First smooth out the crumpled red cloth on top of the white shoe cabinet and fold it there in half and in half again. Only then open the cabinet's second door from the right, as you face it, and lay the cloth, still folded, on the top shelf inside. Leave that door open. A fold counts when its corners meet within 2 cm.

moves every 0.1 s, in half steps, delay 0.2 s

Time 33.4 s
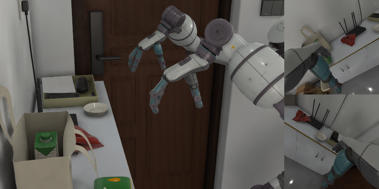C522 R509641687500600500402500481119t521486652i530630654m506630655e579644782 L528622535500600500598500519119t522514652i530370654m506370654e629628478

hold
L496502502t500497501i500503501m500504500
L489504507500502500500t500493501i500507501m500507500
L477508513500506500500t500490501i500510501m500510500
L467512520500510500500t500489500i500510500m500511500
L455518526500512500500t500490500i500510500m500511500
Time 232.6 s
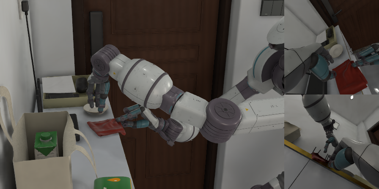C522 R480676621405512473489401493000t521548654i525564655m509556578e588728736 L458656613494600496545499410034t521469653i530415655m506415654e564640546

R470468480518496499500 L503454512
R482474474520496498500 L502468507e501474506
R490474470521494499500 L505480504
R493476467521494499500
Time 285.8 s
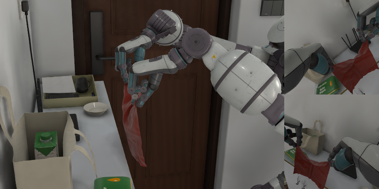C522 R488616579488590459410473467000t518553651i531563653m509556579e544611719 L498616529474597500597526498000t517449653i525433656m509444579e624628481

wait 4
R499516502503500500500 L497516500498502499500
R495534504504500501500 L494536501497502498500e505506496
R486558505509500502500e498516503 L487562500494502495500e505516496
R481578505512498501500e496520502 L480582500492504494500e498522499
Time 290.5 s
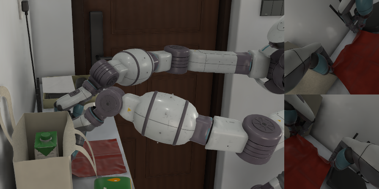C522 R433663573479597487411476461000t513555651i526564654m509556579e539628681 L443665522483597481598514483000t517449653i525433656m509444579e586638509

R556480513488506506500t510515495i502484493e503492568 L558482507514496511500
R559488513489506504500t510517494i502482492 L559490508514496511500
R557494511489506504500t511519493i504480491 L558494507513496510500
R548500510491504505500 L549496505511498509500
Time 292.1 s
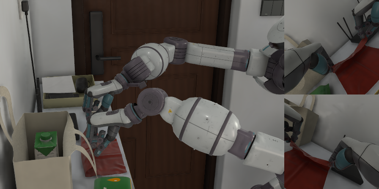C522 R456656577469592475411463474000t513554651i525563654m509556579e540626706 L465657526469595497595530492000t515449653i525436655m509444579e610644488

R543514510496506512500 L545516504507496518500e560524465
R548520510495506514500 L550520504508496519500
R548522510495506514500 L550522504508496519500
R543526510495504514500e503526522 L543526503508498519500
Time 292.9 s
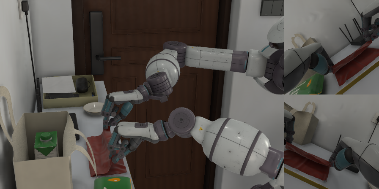C522 R471663581452583471418446483000t513554651i525563654m509556579e541635716 L481665528448586502586552499000t514449653i525436655m509444579e632654477

R510514503498500503500 L514514501502500507500
R506506502
hold
L499500502
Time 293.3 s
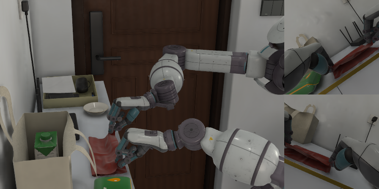C522 R475668582448579469420442485000t513554651i525563654m509556579e541640719 L485669529441581504581559501000t514449653i525436655m509444579e639658475

hold
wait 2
R500504500 L500504500
R500510500 L503510500
R500516500 L503516500
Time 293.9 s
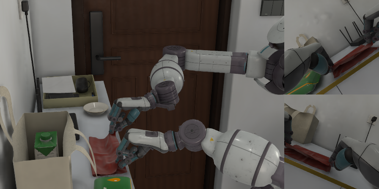C522 R475668582448579468420441485000t513554651i525563654m509556579e541640719 L485669529441581504581559501000t514449653i525436655m509444579e639658475

R501518498 L502518501
R501516498 L502516501
R500510500e500500497 L502512501
R500504500
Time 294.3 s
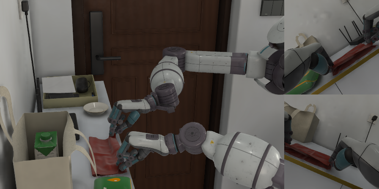C522 R475671582448579468420442485000t513554651i525563654m509556579e541642719 L485672529441581504581559501000t514449653i525436655m509444579e640659475

R500500500
hold
L498502499
hold
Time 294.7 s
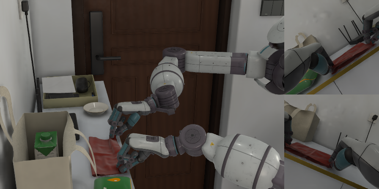C522 R476672582448579468420441485000t513554651i525563654m509556579e541642719 L486673529441581504581559501000t514449653i525436655m509444579e640660475

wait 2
Rt510513496i502486494m500500502 Lt508480493i503519492m500501502
Rt509500500i500500499m500500507 L500500500t508496498i501504498m500502508
Rt508488502i498511501m500497510 Lt507509500i499490500m500500510
Rt509485502i498514501m500498510 Lt507511500i498487500m500501512
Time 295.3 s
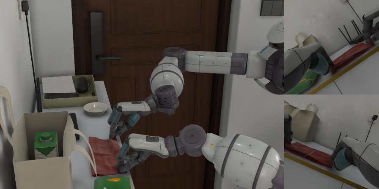C522 R475672582448579468420442485000t513554651i525563654m509556580e541642719 L486674529441581504581559501000t514449653i525436655m509445580e640660475

Rt510486502i498515501m500500507 Lt508512501i498486500m500500507
Rt503494501i499507501m500500503 Lt505511501i499493500
Ri500501500m500501502 Lt503510501i500499500m500500501
Rt499500501 L500504500t502509501
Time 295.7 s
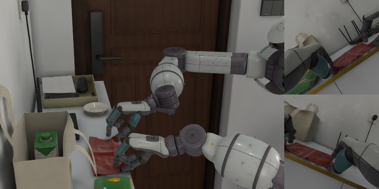C522 R476672582448579468420441485005t522540653i523577655m509554591e541642719 L486673529441581504581559501001t522456652i524423654m509446592e640660475

R498500499 Lt500509502
L500504500
R498498499t499499500 L500502500
Lt499508502
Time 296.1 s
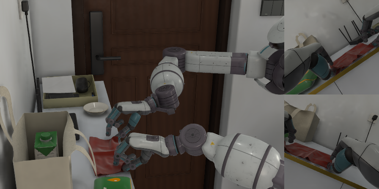C522 R476672582448579468420441485005t522540654i524577655m509554593e541642719 L486673529441581504581559501005t524460652i524423655m509446593e640660475

R502496501 L500502500t498507502
R504496501t500499500i500501500 L504502501t498510502i500497500
R509496502t500498500i499502500 L512502501t497510502
R514498501 L514502501
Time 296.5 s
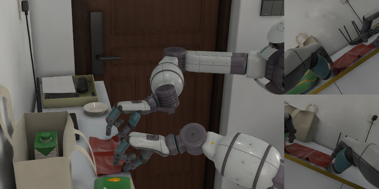C522 R476671582448579468420441485006t521539654i524577655m509554593e541642719 L486672529441581504581559501007t523462653i524423655m509446593e640660475

R514498501i500502500 L513502503
R510498500 L510504503
R504498501
Lt499506501
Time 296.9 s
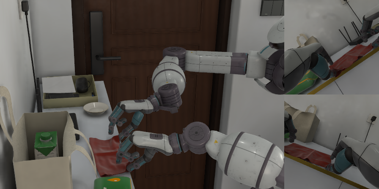C522 R479671582448579468420441485009t521537654i523579655m509554593e541642719 L489671530441581504581559501011t521465654i524421655m509446593e642659474

hold
Lt499505500
Lt499504500
R498500499502500497500 L497504500501498496500e494488501
R497500498506500489500 L494500501500498487500t499503500e482482504
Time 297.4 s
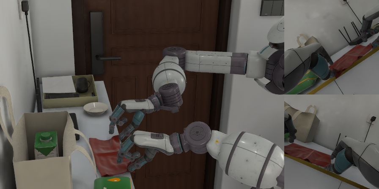C522 R479671583448579468420441485009t521537654i524579655m509554593e541642720 L489671530441581504581559501012t521466654i524421655m509446593e643659474

R497498498509500482500 L493498499499496479500
R497500498511498476500e496462482 L494498501498496473500t500500501
R500498497514498473500 L499496502498494470500t500498500
R504498498516500472500 L502498504498494470500t501496500
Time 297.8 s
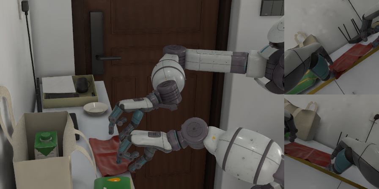C522 R479671582454584472416448483009t521537654i524579655m509554593e541639718 L489672530448586503586552502014t520468653i524421655m509446593e639656475

R505500496516500472500 L505500504498494470500t501496499
R504502498516500472500 L504502501498494470500e461476515
R501502498513500477500 L503502502498496473500
R501502498509500485500 L503500502498498480500
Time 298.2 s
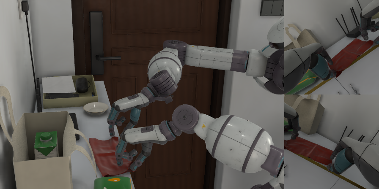C522 R480671582472594482408468478009t521537654i524579655m509554593e540631713 L490672530468595501595532506011t521465654i524421655m509446593e631652477

R503502500506500492500 L502500501499498489500
R503498500502500497500 L500500500
hold
hold
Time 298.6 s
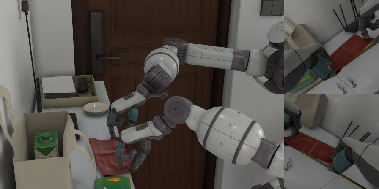C522 R481672582484598489405482476009t521537654i524579655m509554593e540628709 L491673530483598499598517508010t521463653i524421655m509446593e625649480

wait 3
R501500498 L501500498
hold
hold
R500498500 L504500501
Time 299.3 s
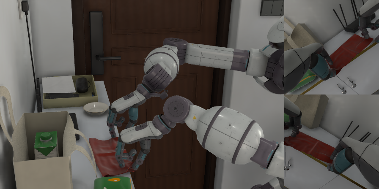C522 R481672582484598489405482476009t521537654i524579655m509554593e540628709 L491673530483599499598517508010t521463653i524421655m509446593e625649480

R502492501 L510500503
R503484500e502486501 L518498503
R504478501e502484501 L523498503
R503474502e503484502 L526494502e516494492
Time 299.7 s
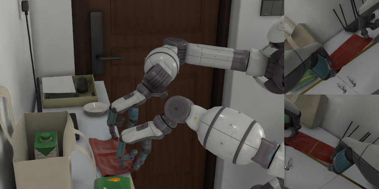C522 R481671582484598489405482476009t521537654i524579655m509554593e540628709 L492673530483599499598517508010t521463653i524421655m509446593e626649479

R501472506501496498500 L526490505500502497500e516486492
R497462513503492500500 L521480506499506494500
R494458521504488501500 L518472506499510492500
R489454527504484501500 L507462508500516490500
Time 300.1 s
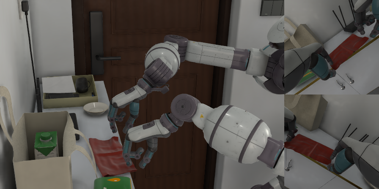C522 R482666582484598489405482475009t521537654i524579655m509554593e540624710 L497672531483599499598517508010t521463653i524421655m509446593e630647478

R487456533503484500500 L496460515500522490500
R486460537502484501500e511482539 L483460522499526492500e481494508
R488462539503484502500 L476462527499530494500e460484519
R489466540504484501500 L474462528499532494500e454482523
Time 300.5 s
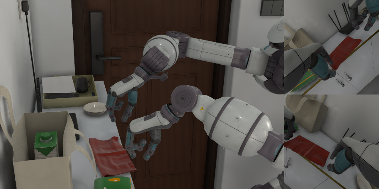C522 R481657587485598491408483465009t521537654i524579655m509554593e542621715 L500665533489599500599511498010t521463653i524421655m509446593e627644479

R490470535503484500500 L476464527499530494500e457482523
R492478527500488500500 L480474522500522497500e464490520
R494484518500494500500 L487484513500514497500e476498514
L494494505500508500500e491496505
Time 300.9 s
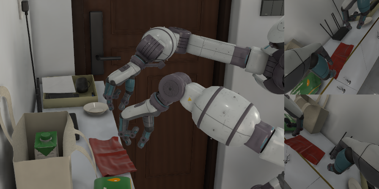C522 R478649596485599491414483453009t521537654i524579655m509554593e544618723 L495656539494600501596506473010t521463653i524421655m509446593e618641483

Le500498500
R501500498
hold
hold
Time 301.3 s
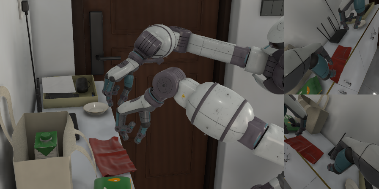C522 R477647599485599491415483450009t521537654i524579655m509554593e545618725 L493654541495600501594505467010t521463653i524421655m509446593e615640485

R500500500 Lt500505501i499493502m500500505
R500500500 Lt500520503i500480503m499498523
L500500500t500535502i501466502m497473550
Lt501539499i505459497m497433554
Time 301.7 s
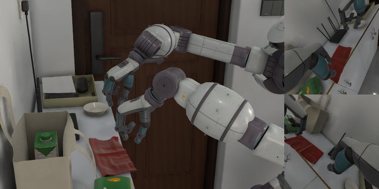C522 R477646599485599491415483450009t521537654i524579655m509554593e545617725 L493654541495600502594506467010t521464653i524420655m509446593e615640485

Lt501531496i506470496m499436535
Lt500518496m500457510
Lm500479500
hold
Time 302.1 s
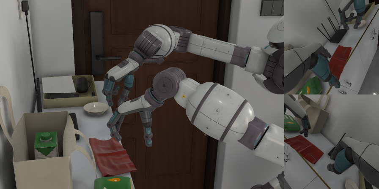C522 R477646599485599491415483450009t521537654i524579655m509554593e545617725 L493654541495600502594506467090t522501655i526379656m505403652e615640485

hold
Rt500499500i500501500
Rt500492501i500510502m499500508
Rt500476503i499527503m498508531
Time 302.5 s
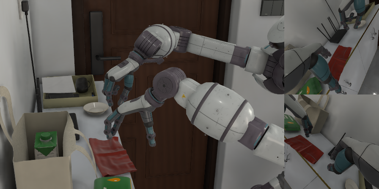C522 R477646599485599491415483450009t521537654i524579655m509554593e545617725 L493654541495600502594506467119t521513652i529372654m506370655e615640485

Rt500460501i503538501m497538554
Rt501459497i505535497m497567550
Rt501472495i507524496m499560528
Rm501540507
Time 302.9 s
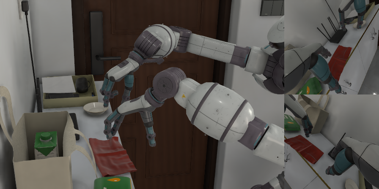C522 R477646599485599491415483450050t521514657i523606658m507563627e545617725 L493654541495600502594506467119t521513652i529372654m506370655e615640485

Rm501517500
hold
hold
hold
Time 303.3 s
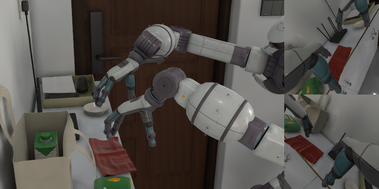C522 R477646599485599491415483450119t522487652i530629654m506627655e545617725 L493654541495600502594506467119t521513652i529372654m506370655e615640485

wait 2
Rt500507502i500496501m500499500 L499502502500502500500t500494502i501501501m500501500
Rt500511502i500493501m500495500 L498502503501506498500t500490502i501505501m500505500
Rt500513501i500490501m500492500 L494504505500510497500t500488501i500508501m500508500
Rt500512500i500490500m500490500 L491506505498512499500t500489500i500510500m500510500
